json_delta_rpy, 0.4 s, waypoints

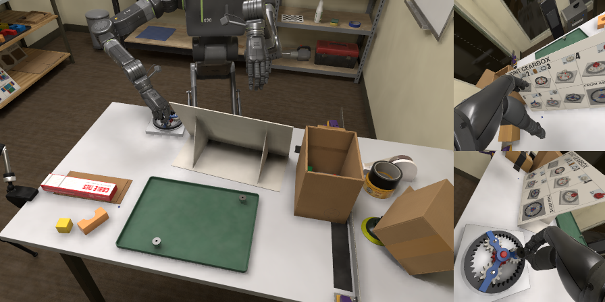R 522 -255 65, 1 1 -100, 67 74 1, 0, tips 17 50 119, 23 54 125, 6 51 123, -10 43 56, -21 42 51. L 621 82 305, 0 0 -100, -100 0 0, 96, tips 15 12 123, 21 -106 124, 4 -106 125, -13 -107 122, -28 -104 102. Base. Camera 1611 -104 871, -73 8 -67, 9 100 2

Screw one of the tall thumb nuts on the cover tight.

{"right": {"position": {"x": -4.9, "y": -3.0, "z": -1.5}, "rotation": {"roll": -0.4, "pitch": 1.0, "yaw": 2.1}, "grip": 0.06, "thumb": {"thumb_x": -1.5, "thumb_y": -16.0, "thumb_z": 4.0}, "index": {"index_x": 0.3, "index_y": 6.3, "index_z": 0.1}, "middle": {"middle_x": 0.0, "middle_y": 11.3, "middle_z": 1.9}, "ring": {"ring_x": 0.0, "ring_y": -1.0, "ring_z": 6.1}, "little": {"little_x": 0.0, "little_y": -2.5, "little_z": 5.1}}, "left": {"position": {"x": -0.3, "y": 0.1, "z": 0.1}, "rotation": {"roll": 0.0, "pitch": 0.1, "yaw": 0.0}}}
